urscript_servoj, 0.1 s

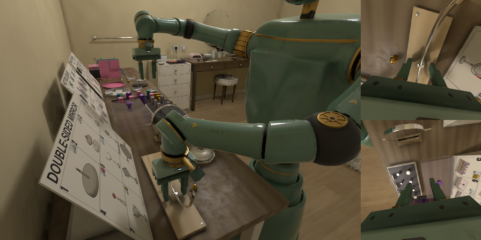R joints 123 63 -108 96 -117 114 -99, 494 -385 253, 0 0 -100, 100 5 0, 45. L joints 81 14 -87 67 104 -99 -7, 567 81 31, 0 0 -100, 100 0 0, 45. Torso joints 286. Camera 721 429 459, -39 -80 -45, -90 43 2
servoj([2.1513, 1.1073, -1.8773, 1.6762, -2.0398, 1.9851, -1.7310]) # right
rq_move(151) # right
servoj([1.4145, 0.2491, -1.5106, 1.1636, 1.8181, -1.7208, -0.1188]) # left
rq_move(151) # left
set_torso([0.286])

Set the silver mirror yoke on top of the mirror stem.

servoj([2.1510, 1.1070, -1.8774, 1.6753, -2.0395, 1.9847, -1.7314]) # right
servoj([1.4047, 0.2471, -1.5108, 1.1604, 1.7991, -1.7033, -0.1171]) # left
rq_move(244) # left
